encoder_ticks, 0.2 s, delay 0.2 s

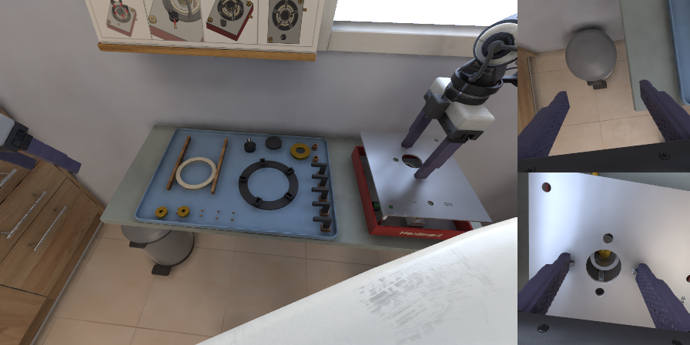R joints 66 92 -68 106 -90 88 -51, 354 -498 115, 0 0 -100, -91 42 0, 87. L joints 96 51 -97 85 -89 70 -172, 591 285 144, 28 -13 -95, -44 -90 0, 93. Torso joints 337. Base. Head -20 52. Camera 141 -26 519, 58 -21 -79, -34 -94 0
2803,3095,1270,3257,1025,3051,1470,87,3135,2632,948,3020,1036,2846,97,93,337,0,0,2048,1820,2639

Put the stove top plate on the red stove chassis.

2800,3099,1269,3252,1027,3049,1462,78,3135,2632,948,3020,1036,2846,97,93,337,0,0,2048,1820,2637
